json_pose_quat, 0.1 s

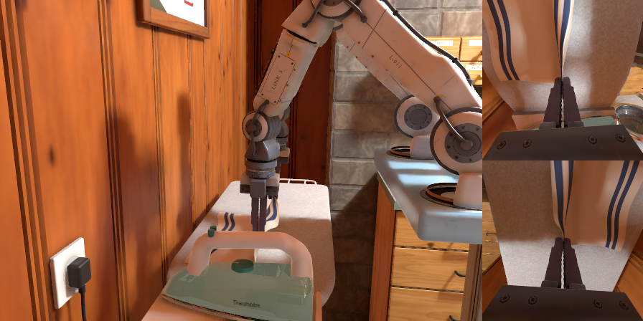R 640 -255 960, 2 -1 -100, 100 0 2, 3. L 643 39 958, 2 -1 -100, -100 0 -2, 3. Camera 527 915 1319, 17 -96 -21, -98 -17 0
{"right": {"position": [0.640, -0.255, 0.960], "rotation": [0.009, 0.707, 0.707, 0.005], "gripper": 0.003}, "left": {"position": [0.643, 0.039, 0.958], "rotation": [0.002, -0.707, 0.707, -0.012], "gripper": 0.003}}

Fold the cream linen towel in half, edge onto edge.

{"right": {"position": [0.669, -0.258, 0.988], "rotation": [0.006, 0.707, 0.707, 0.003], "gripper": 0.006}, "left": {"position": [0.670, 0.036, 0.984], "gripper": 0.005}}
